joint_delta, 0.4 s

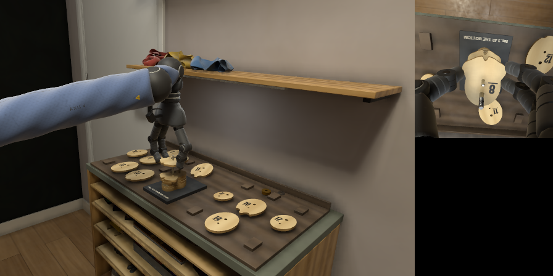R joints 33 3 24 75 -35 -108 -66, 879 -436 122, 1 -1 -100, 22 98 0, 62, tips 0 -43 177, 15 42 178, -15 41 178. Torso joints 946. Base. Camera 193 -953 441, 83 47 -28, 50 -86 4

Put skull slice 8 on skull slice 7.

R485513484472501548512485t500514498i500488498m500489498 B500500500
